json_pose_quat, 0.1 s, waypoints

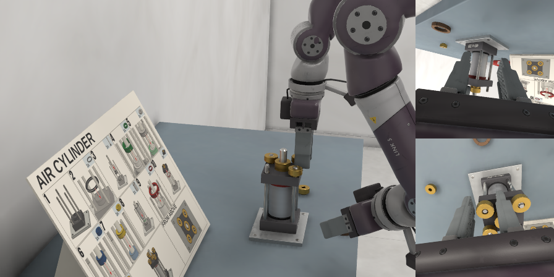R 451 -38 142, 0 0 -100, -16 99 0, 35. L 350 91 80, 66 -48 -58, 59 81 0, 42. Base. Camera 173 1162 633, 34 -87 -35, -93 -37 1
{"right": {"position": [0.451, -0.038, 0.142], "rotation": [0.002, 0.082, -0.997, 0.002], "gripper": 0.035}, "left": {"position": [0.350, 0.091, 0.080], "rotation": [0.437, 0.275, 0.844, -0.144], "gripper": 0.042}, "base": [0.000, 0.000, 0.000]}

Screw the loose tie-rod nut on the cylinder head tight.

{"right": {"position": [0.456, -0.046, 0.142], "rotation": [0.005, 0.544, -0.839, -0.001]}, "left": {"position": [0.350, 0.090, 0.080], "rotation": [0.439, 0.274, 0.843, -0.145]}}
